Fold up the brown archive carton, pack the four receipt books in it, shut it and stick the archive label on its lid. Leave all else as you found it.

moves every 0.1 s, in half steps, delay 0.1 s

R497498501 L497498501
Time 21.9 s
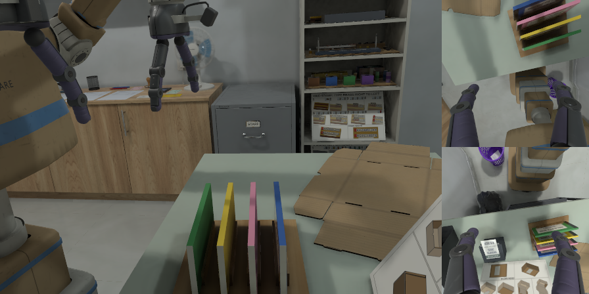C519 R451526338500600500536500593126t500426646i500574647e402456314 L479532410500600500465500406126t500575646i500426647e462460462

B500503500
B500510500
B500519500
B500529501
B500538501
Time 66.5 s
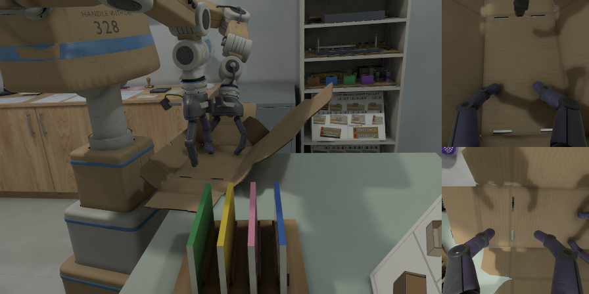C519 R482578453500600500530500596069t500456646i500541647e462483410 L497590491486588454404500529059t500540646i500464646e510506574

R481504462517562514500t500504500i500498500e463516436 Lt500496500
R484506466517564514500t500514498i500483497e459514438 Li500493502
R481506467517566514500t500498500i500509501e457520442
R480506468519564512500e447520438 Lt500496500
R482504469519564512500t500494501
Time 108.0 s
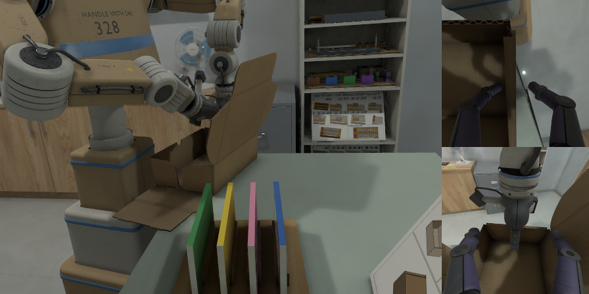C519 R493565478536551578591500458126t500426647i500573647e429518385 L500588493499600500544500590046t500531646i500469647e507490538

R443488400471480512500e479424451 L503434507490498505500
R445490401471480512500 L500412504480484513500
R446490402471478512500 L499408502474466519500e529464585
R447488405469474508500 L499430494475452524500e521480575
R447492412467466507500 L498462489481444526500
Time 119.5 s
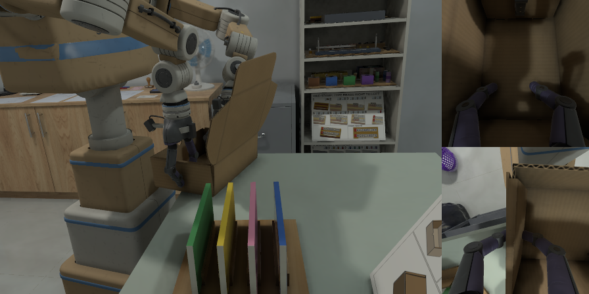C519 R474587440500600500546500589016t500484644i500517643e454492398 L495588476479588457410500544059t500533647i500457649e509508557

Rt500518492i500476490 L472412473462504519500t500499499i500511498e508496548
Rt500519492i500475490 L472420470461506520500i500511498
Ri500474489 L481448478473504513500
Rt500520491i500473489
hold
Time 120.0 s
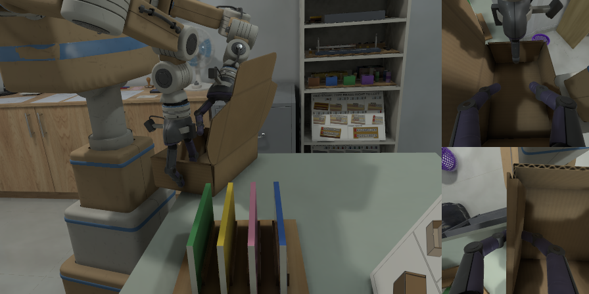C519 R474587439500600500546500589014t500485644i500515642e454492398 L489568469467570437411500546049t500532646i500467647e510508566

Rt500520491i500474488
Rt500520491i500475488
Rt500520490i500475487
hold
Rt500521490i500473485 L496498500
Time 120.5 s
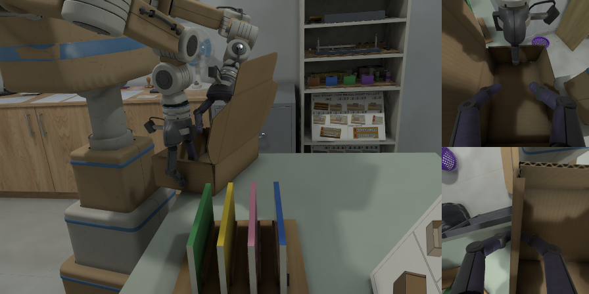C519 R474588439500600499546501589003t500490642i500509641e454492398 L489568468466569436411500547048t500532646i500467647e510508567

Rt500522489i500472484
Ri500471483
Rt500523488i500470482
Rt500523487i500469481
Rt500524486i500468480 L494496491493500503500t500513500i500488500
Ri500467479 L485490471482500510500t500524500i500476500
Rt500525485i500466478 L477488454475500513500t500524500i500476500
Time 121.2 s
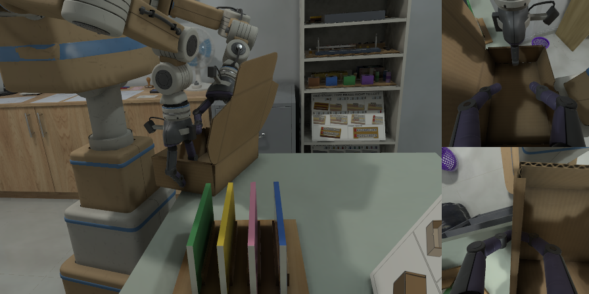C519 R474588439500600499546501589003t500490643i500509641e454492398 L489568468466568435412500547053t500535646i500466647e510509567

L474490448475500513500
L472494447476500511500
L469496447479500510500t500501500
L470502450486500508500
L474510455490500505500
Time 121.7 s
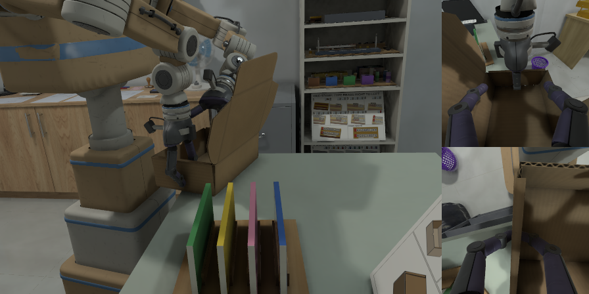C519 R474588439500600499546501589003t500490642i500509641e454492398 L482565454459550424412500547100t500559646i500442647e505517562

L476514459493498503500
L476518459494498501500
L481514467
hold
L498500499
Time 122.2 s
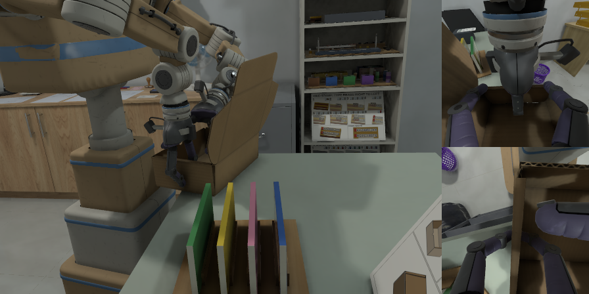C519 R474588439500600499546501589003t500490642i500509641e454492398 L476569443458544421412500547100t500558646i500442647e499523552

hold
hold
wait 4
Rt500520490i500472484 L497506498
Rt500515493i500479490 L494516494503500499500
Rt500509497i500487495 L494520494
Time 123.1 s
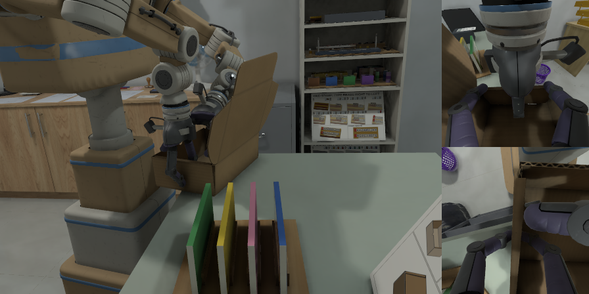C519 R474588439500600499546501589003t500490643i500509641e454492398 L476571442458544421412500547100t500558646i500442647e499523552

Rt500506498i500491497 L497518498e498500489
Rt500504499i500494499 L497514501
Rt500503500i500496500 L498518503
Ri500498500 L498522503
Rt500503499i500498500 L497524505
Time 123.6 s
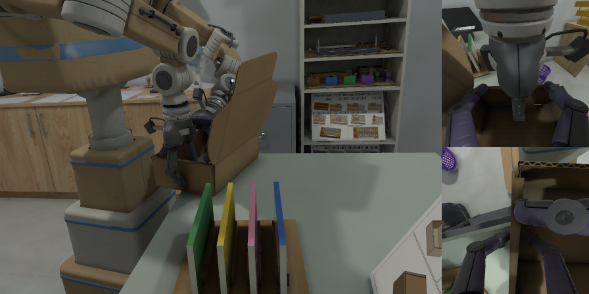C519 R474588439500600499547501589005t500488644i500510643e454492398 L475573441458543420412500547100t500559646i500442647e498523550

Rt500502499i500499500 L497526505
hold
Rt500504500i500498500
Rt500504500
Rt500503500i500499500
Rt500501499 Lt500498501
Rt500499499i500500499
Li500499500
L497522505
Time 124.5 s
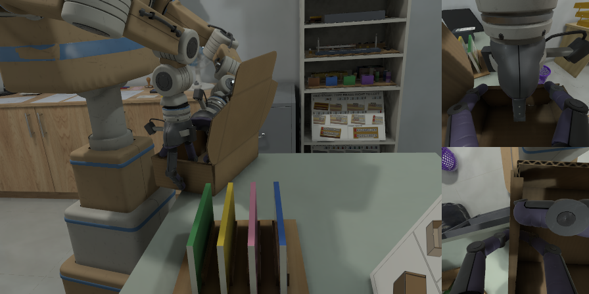C519 R474589439500600499547501588008t500487645i500511643e454493398 L475573441457542420412500547100t500559646i500442646e498524550

L498506506
L500492504
Ri500499501 L499496502t500498501
L499502502
L497510505t500501499
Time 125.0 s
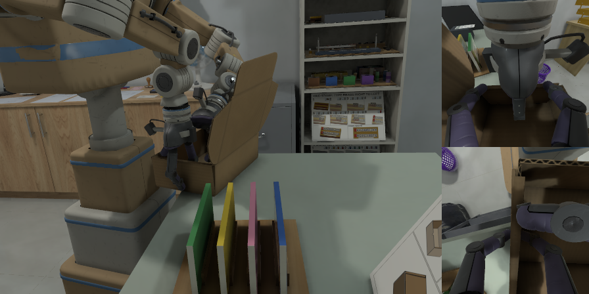C519 R474589439499600500547501588009t500487644i500512644e454493398 L476573441458545421412500547099t500557647i500441646e499523550

Rt500501500 L497512505t500501499
Ri500498499 L497516505
L498520506i500501501
L498524506t500502500
L498528506
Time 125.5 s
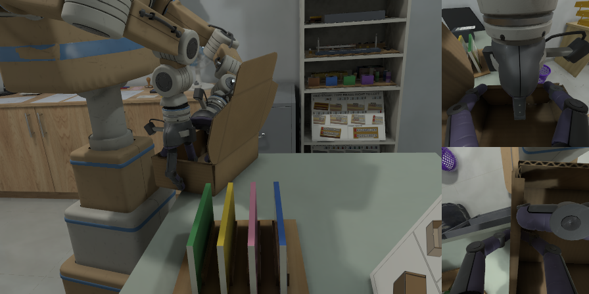C519 R473589439500600499547501588008t500487645i500511644e454493398 L476573441458543420412500547100t500558646i500442646e498524550

hold
Rt500501499
Ri500499499
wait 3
R498496499t500502500
Ri500498499 Lt500501501
hold
Li500499500
hold
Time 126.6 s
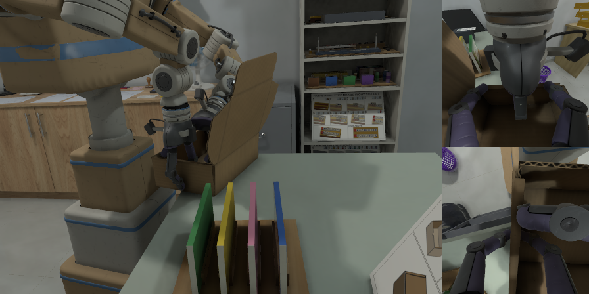C519 R473589439499600499547501588007t500487645i500511643e454493398 L476573441457542420412500547099t500559646i500443647e498524550

hold
Rt500493500i500507501 Lt500501500
Rt500490500i500511502
Rt500489501i500513503 Li500499500
Rt500495501i500507502
hold
Ri500500501
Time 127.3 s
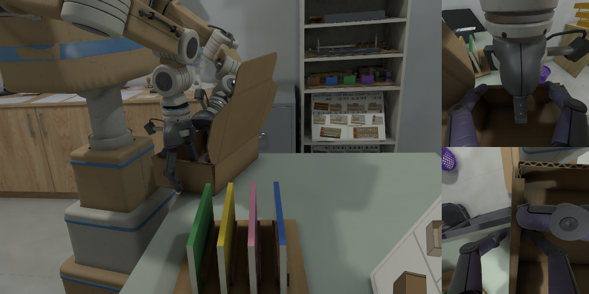C519 R473589439500600499547501588030t500476645i500523646e454493398 L476573441457542420412500547099t500559646i500442647e498524550

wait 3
Rt500504501i500495500 L495506508t500489500i500512500
L496488514508500495500t500488500
Rt500505500i500495500 L508476531515500491500
Rt500506500i500495500 L522468552520500487500t500495499i500512500e538452529
Rt500506500i500495500 L535474572531500482500t500497500i500512500
